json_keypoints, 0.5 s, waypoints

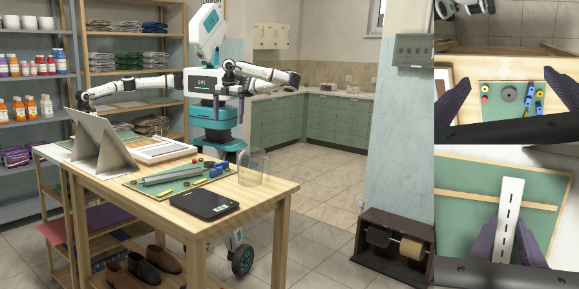R 571 -492 32, 1 0 -100, 98 -17 1, 32. L 316 288 215, 0 0 -100, 0 100 0, 128. Base. Camera 1796 1251 572, -79 -55 -26, -57 82 1
{"right": {"points": [570.4, -491.4, 152.0, 545.5, -487.3, 31.8, 596.7, -496.3, 32.1]}, "left": {"points": [316.1, 287.7, 335.2, 316.1, 361.7, 215.2, 316.1, 213.7, 215.2]}, "base": [0.0, 0.0, 0.000]}

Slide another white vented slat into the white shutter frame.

{"right": {"points": [438.7, -458.2, 273.9, 419.2, -466.4, 153.9, 458.4, -450.8, 153.9]}, "left": {"points": [315.8, 287.9, 335.2, 315.8, 361.9, 215.2, 315.8, 213.9, 215.2]}}
